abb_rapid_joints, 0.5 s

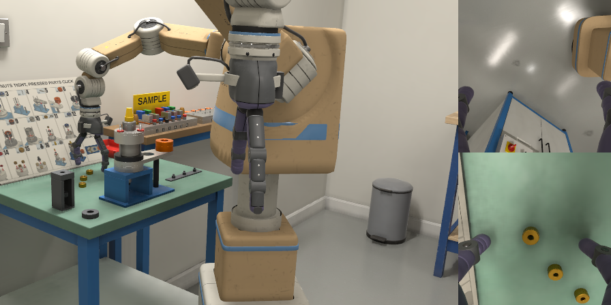R joints 101 36 -124 79 -63 13 -6, 449 -359 33, 0 0 -100, -75 66 0, 94, tips 0 -55 146, 0 55 146. L joints 134 22 70 99 84 39 -130, 146 616 286, 0 0 -100, 0 -100 0, 126, tips 0 75 146, 0 -74 147. Torso joints 519. Base. Camera 257 1225 473, -14 -96 -24, -99 13 5
T_ROB_R: MoveAbsJ [100.6,36.5,-123.9,78.7,-63.4,12.7,-5.9], vmax, fine, tool0;
T_ROB_R: g_MoveTo 93.9;
T_ROB_R: Set_thumb [0.0,-55.1,146.0];
T_ROB_R: Set_index [0.0,55.4,146.4];
T_ROB_L: MoveAbsJ [134.0,21.9,70.1,98.9,83.6,38.9,-130.1], vmax, fine, tool0;
T_ROB_L: g_MoveTo 126.1;
T_ROB_L: Set_thumb [0.0,74.6,146.0];
T_ROB_L: Set_index [0.0,-74.1,146.5];
Set_torso [518.6];
Set_base [0.0,0.0,0.0];

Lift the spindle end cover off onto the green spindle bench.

T_ROB_R: MoveAbsJ [113.4,40.3,-118.0,109.3,-72.0,11.5,-2.2], vmax, fine, tool0;
T_ROB_R: g_MoveTo 92.1;
T_ROB_R: Set_thumb [0.0,-54.9,146.0];
T_ROB_R: Set_index [0.0,53.6,146.6];
T_ROB_L: MoveAbsJ [134.1,21.8,70.1,98.7,83.6,38.9,-130.0], vmax, fine, tool0;
Set_base [-0.1,-0.1,0.0];
